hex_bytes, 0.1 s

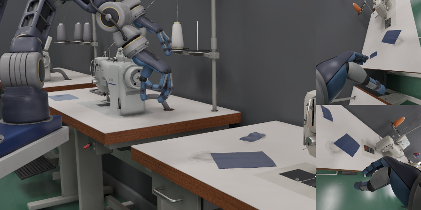R -8 194 1157, -6 100 1, 98 6 -19, 28, tips 17 7 105, 17 46 105, 3 49 105, -7 21 63. L -21 114 1518, 0 100 0, -96 0 27, 81, tips 13 10 103, 18 -89 104, 3 -89 105, -11 -90 102. Camera 1149, -1 18 98, 100 3 0

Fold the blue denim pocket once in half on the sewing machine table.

8988D58768277FB7B5A818008008008008008008008008007F980B7F07FF800800800800800000800800800800800800800800800800800800
